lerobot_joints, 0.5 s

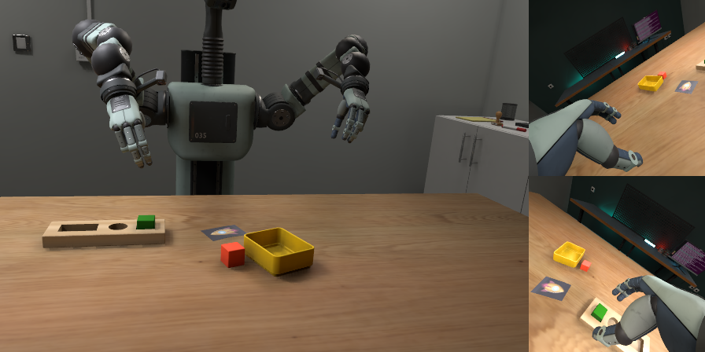R joints 137 24 37 72 31 -28 -19, 653 -177 141, 1 31 -95, 100 -1 1, 55, tips 13 5 104, 20 73 105, 5 73 105, -9 34 55. L joints 163 45 28 105 34 -17 -20, 542 248 169, 12 -33 -94, -99 -5 -11, 60, tips 13 -3 105, 20 -75 105, 6 -75 106, -8 -34 55. Torso joints 549. Camera 1483 -137 332, -94 21 -26, 21 98 6
{"right_j1.pos": 137.0, "right_j2.pos": 23.8, "right_j3.pos": 37.4, "right_j4.pos": 72.4, "right_j5.pos": 30.6, "right_j6.pos": -28.1, "right_j7.pos": -19.2, "right_grip.pos": 68, "right_thumb_x.pos": 12.9, "right_thumb_y.pos": 5.4, "right_thumb_z.pos": 104.3, "right_index_x.pos": 20.3, "right_index_y.pos": 72.6, "right_index_z.pos": 105.2, "right_middle_x.pos": 5.2, "right_middle_y.pos": 72.7, "right_middle_z.pos": 105.1, "right_ring_x.pos": -8.7, "right_ring_y.pos": 33.5, "right_ring_z.pos": 54.8, "left_j1.pos": 163.4, "left_j2.pos": 44.7, "left_j3.pos": 27.6, "left_j4.pos": 105.0, "left_j5.pos": 33.9, "left_j6.pos": -17.1, "left_j7.pos": -20.0, "left_grip.pos": 74, "left_thumb_x.pos": 12.9, "left_thumb_y.pos": -3.0, "left_thumb_z.pos": 104.7, "left_index_x.pos": 20.2, "left_index_y.pos": -75.3, "left_index_z.pos": 105.3, "left_middle_x.pos": 5.6, "left_middle_y.pos": -75.0, "left_middle_z.pos": 105.5, "left_ring_x.pos": -8.4, "left_ring_y.pos": -33.8, "left_ring_z.pos": 55.5, "t1.pos": 549.2}

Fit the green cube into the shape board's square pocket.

{"right_j1.pos": 139.0, "right_j2.pos": 24.7, "right_j3.pos": 37.4, "right_j4.pos": 74.9, "right_j5.pos": 31.5, "right_j6.pos": -28.0, "right_j7.pos": -18.9, "right_grip.pos": 68, "right_thumb_x.pos": 12.6, "right_thumb_y.pos": 5.3, "right_thumb_z.pos": 104.1, "right_index_x.pos": 20.3, "right_index_y.pos": 73.1, "right_index_z.pos": 105.1, "right_middle_x.pos": 5.2, "right_middle_y.pos": 72.5, "right_middle_z.pos": 104.8, "right_ring_x.pos": -8.7, "right_ring_y.pos": 33.5, "right_ring_z.pos": 55.4, "left_j1.pos": 163.3, "left_j2.pos": 44.7, "left_j3.pos": 27.6, "left_j4.pos": 105.0, "left_j5.pos": 33.9, "left_j6.pos": -17.1, "left_j7.pos": -20.0, "left_grip.pos": 74, "left_thumb_x.pos": 12.9, "left_thumb_y.pos": -2.9, "left_thumb_z.pos": 104.7, "left_index_x.pos": 20.2, "left_index_y.pos": -75.4, "left_index_z.pos": 105.3, "left_middle_x.pos": 5.6, "left_middle_y.pos": -75.2, "left_middle_z.pos": 105.5, "left_ring_x.pos": -8.4, "left_ring_y.pos": -33.8, "left_ring_z.pos": 55.6, "t1.pos": 549.3}
